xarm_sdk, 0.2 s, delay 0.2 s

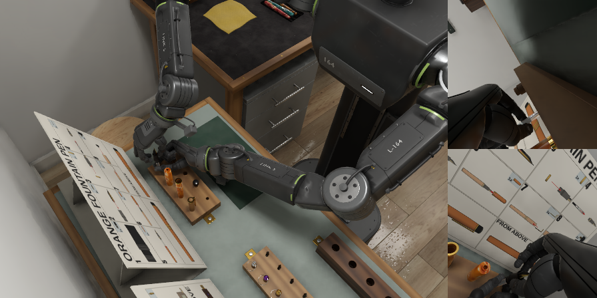R 569 -198 103, -8 0 -100, 96 -26 -8, 14, tips 12 26 104, 19 53 105, 5 51 104, -7 33 49, -18 34 44. L 567 -198 51, 94 -25 -24, 26 97 0, 0, tips 14 -35 103, 14 -45 104, 6 -37 53, -8 -36 47, -18 -35 43. Base. Camera 791 344 917, -37 -45 -81, -78 63 0
right.set_servo_cartesian([569.1, -197.5, 102.8, -175.6, 1.3, 75.0])
right.set_gripper_position(151)
right.move_thumb(12.1, 25.5, 103.9)
right.move_index(19.5, 53.3, 104.9)
right.move_middle(5.2, 51.5, 104.2)
right.move_ring(-7.5, 33.2, 48.9)
right.move_little(-18.0, 34.2, 44.2)
left.set_servo_cartesian([567.3, -198.1, 50.6, -179.4, 76.1, 165.8])
left.set_gripper_position(0)
left.move_thumb(13.7, -34.7, 103.2)
left.move_index(13.9, -44.8, 104.1)
left.move_middle(5.5, -37.4, 52.8)
left.move_ring(-8.3, -35.8, 47.3)
left.move_little(-18.2, -35.0, 43.0)
base.move(0.0, 0.0, 0.0)

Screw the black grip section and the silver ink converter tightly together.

right.set_servo_cartesian([569.1, -199.3, 103.5, -176.7, -2.1, 130.1])
right.set_gripper_position(169)
right.move_thumb(12.4, 25.1, 103.2)
right.move_index(19.5, 53.9, 105.0)
right.move_middle(5.2, 51.9, 104.3)
right.move_ring(-7.4, 33.6, 48.5)
right.move_little(-17.3, 33.5, 43.7)
left.set_servo_cartesian([568.1, -198.4, 49.8, -179.4, 76.1, 165.7])
left.move_thumb(15.7, -49.1, 97.3)
left.move_index(16.7, -29.1, 96.6)
left.move_middle(5.5, -37.5, 52.7)
left.move_ring(-8.4, -35.1, 47.9)
left.move_little(-17.8, -34.6, 43.0)
base.move(-0.1, 0.1, 0.0)
